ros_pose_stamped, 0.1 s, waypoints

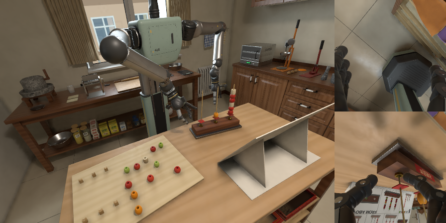R 426 -66 936, 48 26 -84, -48 88 0, 41, tips 0 -30 145, 23 103 129, 0 29 147, -23 100 132. L 207 440 811, 17 2 -99, 49 -87 7, 126, tips 0 76 145, 23 -74 147, 0 -74 147, -23 -74 147. Base. Camera 1011 -546 1431, -75 44 -50, 55 83 -9
right_pose: {position: {x: 0.4260, y: -0.0662, z: 0.9357}, orientation: {x: -0.239, y: 0.929, z: 0.070, w: 0.275}}
right_gripper: {position: 0.0408}
right_thumb: {thumb_x: 0.0000, thumb_y: -0.0300, thumb_z: 0.1450}
right_index: {index_x: 0.0230, index_y: 0.1026, index_z: 0.1292}
right_middle: {middle_x: 0.0000, middle_y: 0.0285, middle_z: 0.1466}
right_ring: {ring_x: -0.0230, ring_y: 0.0996, ring_z: 0.1318}
left_pose: {position: {x: 0.2074, y: 0.4399, z: 0.8105}, orientation: {x: 0.963, y: 0.258, z: 0.083, w: 0.013}}
left_gripper: {position: 0.1261}
left_thumb: {thumb_x: 0.0000, thumb_y: 0.0757, thumb_z: 0.1449}
left_index: {index_x: 0.0230, index_y: -0.0741, index_z: 0.1465}
left_middle: {middle_x: 0.0000, middle_y: -0.0741, middle_z: 0.1465}
left_ring: {ring_x: -0.0230, ring_y: -0.0741, ring_z: 0.1465}
base: {forward: 0.0000, left: 0.0000, turn_left: 0.000}

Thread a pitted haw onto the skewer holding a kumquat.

right_pose: {position: {x: 0.4356, y: -0.1618, z: 0.9249}, orientation: {x: -0.295, y: 0.912, z: 0.090, w: 0.271}}
right_gripper: {position: 0.0403}
right_thumb: {thumb_x: 0.0000, thumb_y: -0.0302, thumb_z: 0.1450}
right_index: {index_x: 0.0230, index_y: 0.1022, index_z: 0.1300}
right_middle: {middle_x: 0.0000, middle_y: 0.0283, middle_z: 0.1466}
right_ring: {ring_x: -0.0230, ring_y: 0.1034, ring_z: 0.1280}
left_pose: {position: {x: 0.2072, y: 0.4407, z: 0.8101}, orientation: {x: 0.963, y: 0.258, z: 0.083, w: 0.013}}
base: {forward: -0.0002, left: -0.0003, turn_left: 0.000}
